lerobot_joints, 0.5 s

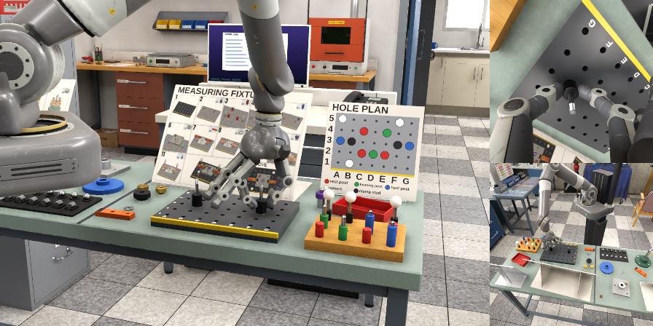R joints 19 50 38 107 -56 50 -142, 556 103 33, -7 1 -100, -99 12 7, 19, tips 0 -23 176, 30 118 162, 0 19 177, -30 118 162. Torso joints 863. Base. Camera -22 -921 440, 45 86 -26, 89 -46 1
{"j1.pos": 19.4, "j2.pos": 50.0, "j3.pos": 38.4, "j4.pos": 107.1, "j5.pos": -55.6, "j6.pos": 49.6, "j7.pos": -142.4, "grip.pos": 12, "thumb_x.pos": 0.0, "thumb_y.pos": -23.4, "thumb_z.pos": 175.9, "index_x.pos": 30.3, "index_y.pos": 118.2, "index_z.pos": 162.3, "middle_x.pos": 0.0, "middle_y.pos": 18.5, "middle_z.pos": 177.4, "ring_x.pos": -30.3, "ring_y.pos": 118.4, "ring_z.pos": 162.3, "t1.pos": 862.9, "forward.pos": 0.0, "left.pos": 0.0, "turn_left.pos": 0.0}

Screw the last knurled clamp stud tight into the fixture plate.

{"j1.pos": 16.3, "j2.pos": 46.8, "j3.pos": 32.5, "j4.pos": 108.6, "j5.pos": -45.3, "j6.pos": 42.7, "j7.pos": -105.4, "grip.pos": 2, "thumb_x.pos": 0.0, "thumb_y.pos": -2.6, "thumb_z.pos": 167.2, "index_x.pos": 30.3, "index_y.pos": 103.0, "index_z.pos": 172.5, "middle_x.pos": 0.0, "middle_y.pos": -8.1, "middle_z.pos": 164.8, "ring_x.pos": -30.3, "ring_y.pos": 103.7, "ring_z.pos": 172.4, "t1.pos": 863.0, "forward.pos": 0.2, "left.pos": 0.0, "turn_left.pos": 0.0}
